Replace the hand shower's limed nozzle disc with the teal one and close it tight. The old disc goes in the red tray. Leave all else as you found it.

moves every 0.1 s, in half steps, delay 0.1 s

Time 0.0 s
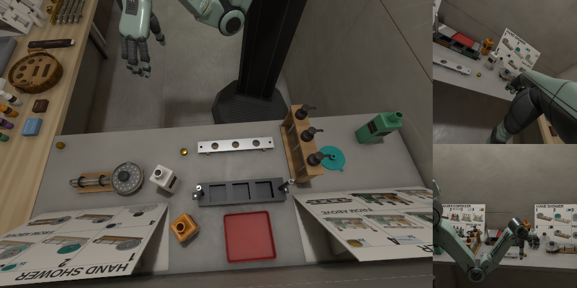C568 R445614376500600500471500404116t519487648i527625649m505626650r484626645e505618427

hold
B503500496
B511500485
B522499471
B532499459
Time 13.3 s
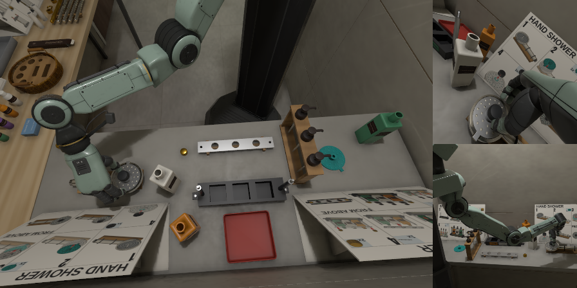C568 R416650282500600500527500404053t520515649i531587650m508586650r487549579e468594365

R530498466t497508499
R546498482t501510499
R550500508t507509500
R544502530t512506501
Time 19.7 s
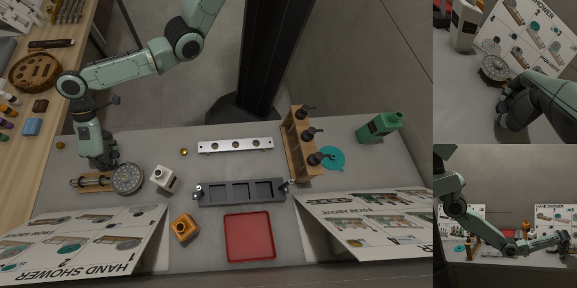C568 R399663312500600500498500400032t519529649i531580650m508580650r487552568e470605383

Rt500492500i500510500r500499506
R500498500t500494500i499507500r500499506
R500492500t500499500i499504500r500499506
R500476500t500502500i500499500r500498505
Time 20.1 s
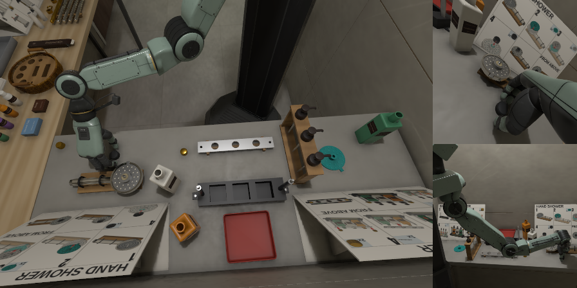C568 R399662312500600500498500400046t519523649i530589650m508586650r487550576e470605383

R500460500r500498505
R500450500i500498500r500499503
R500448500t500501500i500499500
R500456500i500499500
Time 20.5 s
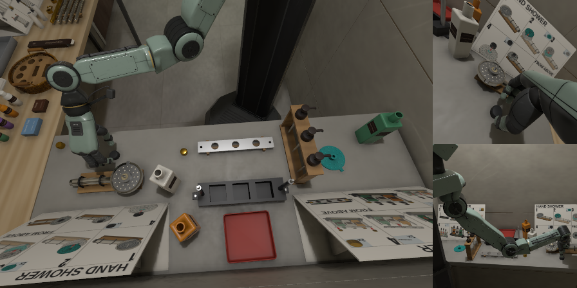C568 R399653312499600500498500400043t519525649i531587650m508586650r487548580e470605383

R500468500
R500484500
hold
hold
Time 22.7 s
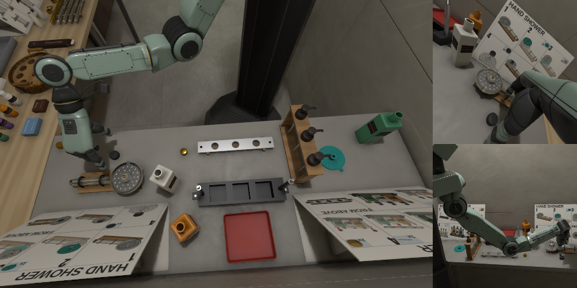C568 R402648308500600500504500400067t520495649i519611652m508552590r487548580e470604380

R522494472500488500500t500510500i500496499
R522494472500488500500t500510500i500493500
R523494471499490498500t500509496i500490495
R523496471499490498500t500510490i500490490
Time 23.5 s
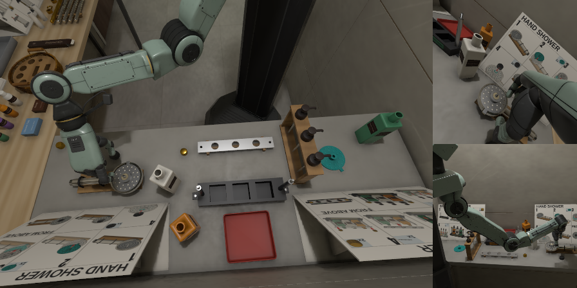C568 R413646295500600500521500402032t522521631i521591633m508552590r487548580e470601373

R522506472500488500500
R520512476500488500500t501501499
R518520480500488500500
R511528487497490500500
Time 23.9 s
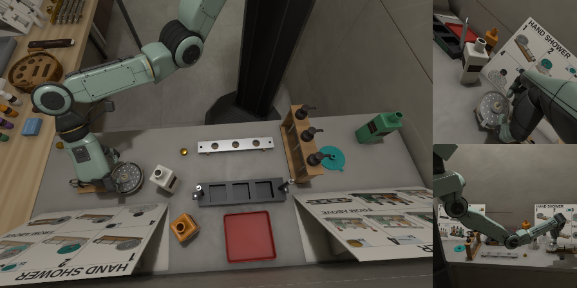C568 R417648290500600501529501404029t522523629i522589630m508552590r487548580e471599369

R504538495497494500500
R502540499500498500500t499500500
R500532500
R500522500
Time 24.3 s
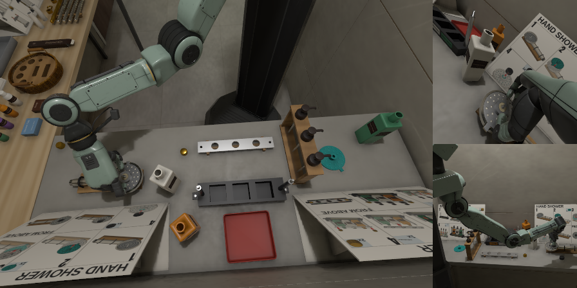C568 R418656289500600500533500405028t522524628i522589630m508552590r487548580e470598369

hold
hold
Rt500501500i500499500
Rt500505500i500496500
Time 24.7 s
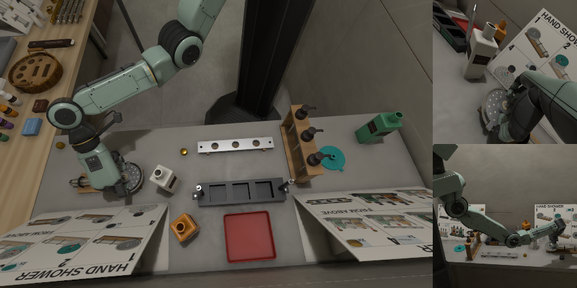C568 R418658289500600500532500405028t522524628i522589630m508552590r487548580e470598369

Ri500495500
Rt500504500i500495500
Rt500503500i500495500
Rt500497500i500495500
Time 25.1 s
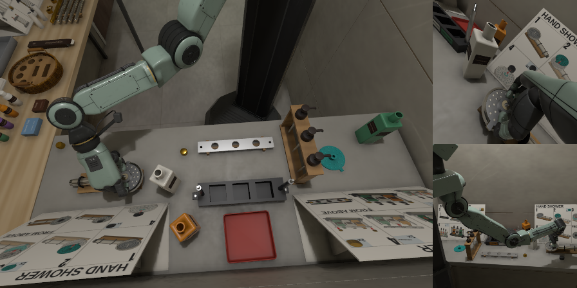C568 R418658289500600500532500405020t522529629i523583630m508552590r487548580e470598369

Rt500498500i500500501
Rt501503499i501498499m500500498r500500499
Rt501508498i501494497m500499496r500500496
Rt501512497i501489496
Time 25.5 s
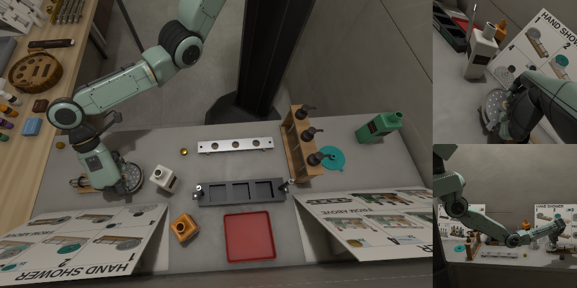C568 R418658289500600500532500405018t522530628i523581630m508552587r487548577e470598369

Rt501510497m500500496r500500496
Rt501511497i502489496m500500496r500500497
Rm500500496r500500497
Rm500500496r500501497
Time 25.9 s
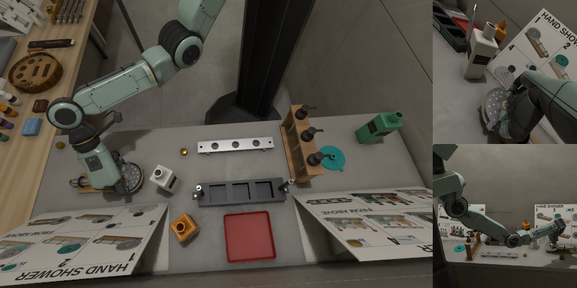C568 R418658289500600500532500405017t522530629i523581630m508552583r487548573e470598369

Rm500500496r500501497
hold
R500490500m500501497r500501497
R500478500
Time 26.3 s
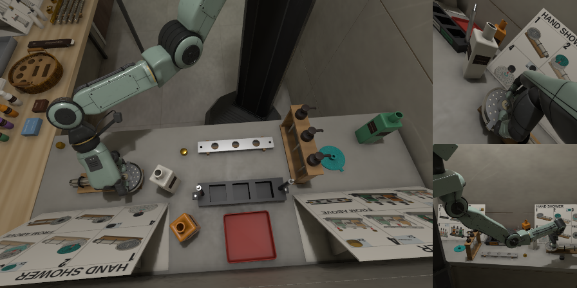C568 R418657289500600500532500405017t523530629i523581630m508552578r487550570e470598369

R500466500
R501460502m500501498r500502499
R500470500
hold
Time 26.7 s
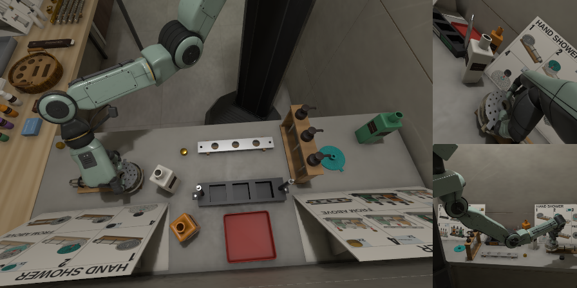C568 R418650289500600500532500405018t523530629i523581630m508554576r487552568e470598369

hold
hold
R508482511
R520468525
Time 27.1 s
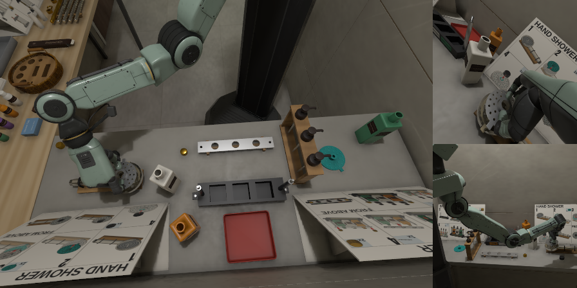C568 R418648290500600500532500405018t523530629i523581630m508554575r487552568e471599370

R535476546
R551494564
R558514574
R560532577
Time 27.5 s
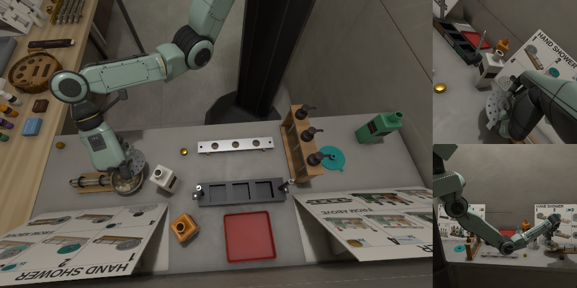C568 R428646302499600500532500405018t523530629i523581630m508554575r487552568e481610379

R554552569
R545568559
R530566538
R514558517
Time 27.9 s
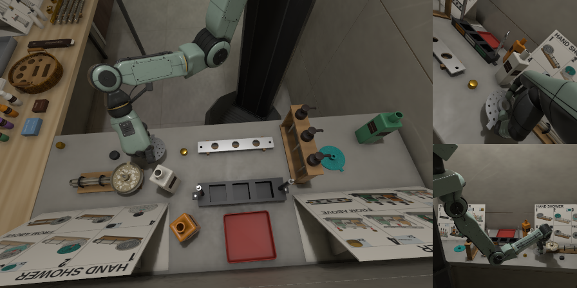C568 R438660315500600500532500405018t523530629i523581630m508554575r487552568e493619390

R502546503
R501538502t500509497i502490497
R501522502t500504499i501496499
R500510500t500499500i499500500
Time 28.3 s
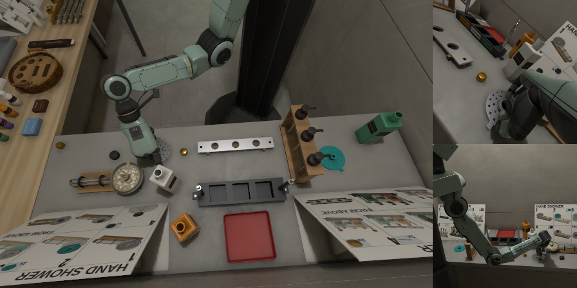C568 R439667315500600500532500405018t522530629i524581631m508554575r487552568e494620391

Ri499500500
Rt500499500i500500499
Rt500499500i500501500
Rt500497500i500502500
Rt500493501i499507499m500499503r500499502
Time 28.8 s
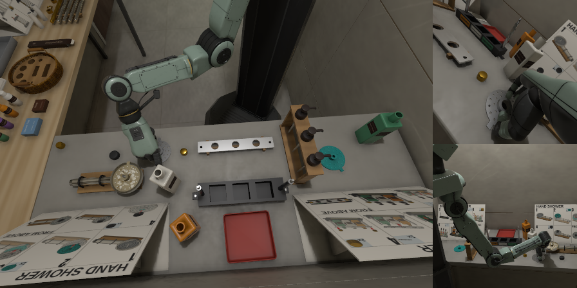C568 R438668315500600500532500405022t522528629i523583631m508554575r487552568e494620391

Rt499494499i499507499m500499507r500498506
Rt500498500i500504500m500500507r500499506
Rt500501499m500500507r500499507
R500496500t500501500i500499500m500500508r500498507
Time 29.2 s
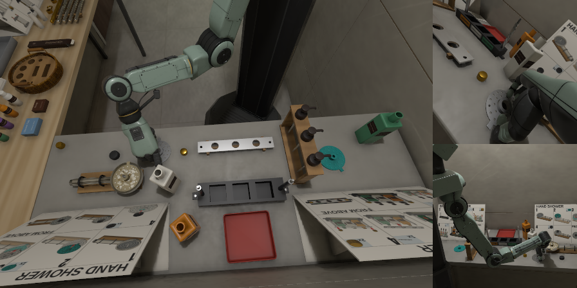C568 R438668315500600500532500405029t522523629i522589630m508553584r487550575e494620391

R500478500t500504500i500495500
R498460497t500505500
R483446480500504500500t500505500i500495500
R469440460500506500500t500500499i500499500
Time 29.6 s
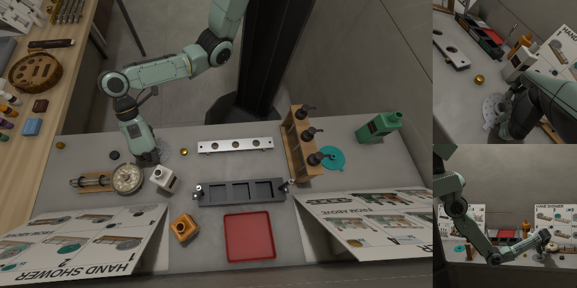C568 R437660314500600500531500405022t522528629i522584630m508553589r487548580e492618389

R455444441500508500500t500503499i500496499m500500498r500500498
R446454431500508500500t500500501i500499500m500499500r499500500
R441462424500508500500t500500501i500498500m500500501r500500501
R441472424500508500500t500500501i500501500m500500501r500500501
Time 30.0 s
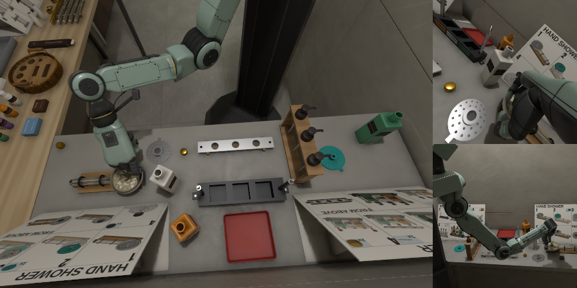C568 R424649297500600501525501403020t522529629i523582630m508552590r486548580e480609378

R453494438498508501500i500501500
R467514457498506501500t500501499
R482532478498504501500
R493542493
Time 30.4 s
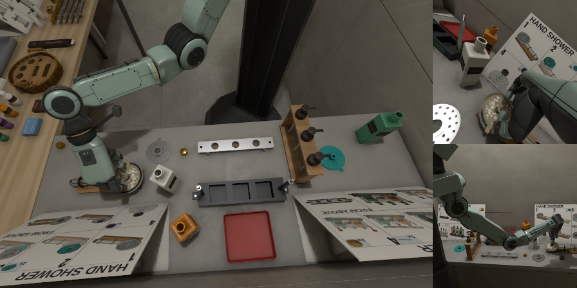C568 R418651289501600501522501402019t522530629i523583630m508552590r486548580e473601370

R500540500
R501528502
R501514502
hold
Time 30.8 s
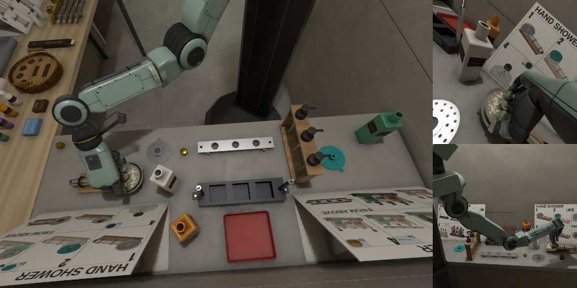C568 R418658289500600500521500402019t522530628i523583630m508552590r486548580e473601371

R500500500
Rt500501500i500499500
Rt500504500i500496500
Rt500504500i500495500
Rt500504500i501495500
